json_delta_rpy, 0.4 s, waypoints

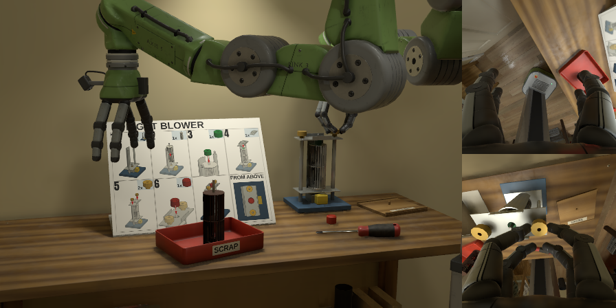R 527 -458 1081, -12 9 -99, -60 -80 0, 22, tips 19 -18 146, 18 20 147, -18 13 144, -18 -12 144. L 516 279 1116, 0 0 -100, 45 -89 0, 126, tips 18 74 147, 18 -74 147, -18 -74 147, -18 74 147. Base. Camera -372 916 1298, 68 -71 -18, -72 -69 0

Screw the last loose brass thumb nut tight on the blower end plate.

{"right": {"position": {"x": 12.7, "y": 6.5, "z": -0.7}, "rotation": {"roll": -0.1, "pitch": -0.1, "yaw": -51.1}, "grip": 0.04, "thumb": {"thumb_x": 0.0, "thumb_y": 25.9, "thumb_z": -12.6}, "index": {"index_x": 0.0, "index_y": -40.1, "index_z": -21.5}, "middle": {"middle_x": 0.0, "middle_y": -30.3, "middle_z": -16.5}, "ring": {"ring_x": 0.0, "ring_y": 30.5, "ring_z": -16.3}}, "left": {"position": {"x": 0.2, "y": -0.5, "z": 0.0}}, "base": {"forward": 0.1, "left": 0.0, "turn_left": 0.0}}
